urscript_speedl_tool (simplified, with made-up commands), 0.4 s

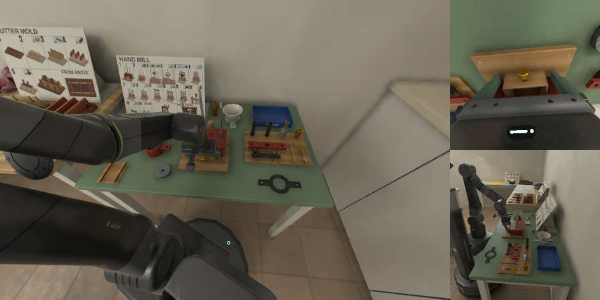R -86 483 365, 2 95 31, -100 0 7, 110. Base. Head -61 50. Camera 525, 0 77 64, 100 0 0

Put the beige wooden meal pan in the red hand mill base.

speedl(in_tool([0.056, -0.001, -0.018, 0.00, 0.00, 0.00]), a=5)
rq_move(1)
set_base([0.000, 0.000, 0.000])
set_head([0.00, 0.00])
